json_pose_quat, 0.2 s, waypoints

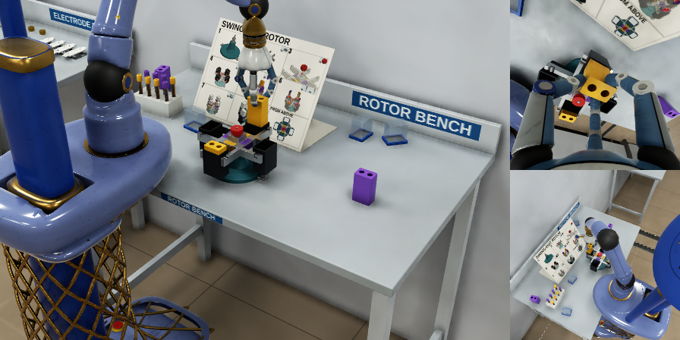R 391 -193 177, 1 -1 -100, -3 -100 1, 34, tips 0 -24 146, 22 13 146, -21 13 146. Base. Camera -905 -1103 943, 69 49 -53, 57 -82 -1
{"arm": {"position": [0.391, -0.193, 0.177], "rotation": [0.005, 1.000, -0.014, 0.006], "gripper": 0.034, "thumb": [0.000, -0.024, 0.146], "index": [0.022, 0.013, 0.146], "middle": [-0.021, 0.013, 0.146]}, "base": [0.000, 0.000, 0.000]}

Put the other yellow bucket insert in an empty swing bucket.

{"arm": {"position": [0.391, -0.193, 0.167], "gripper": 0.019, "thumb": [0.000, -0.017, 0.144], "index": [0.005, 0.008, 0.139], "middle": [-0.006, 0.007, 0.139]}}
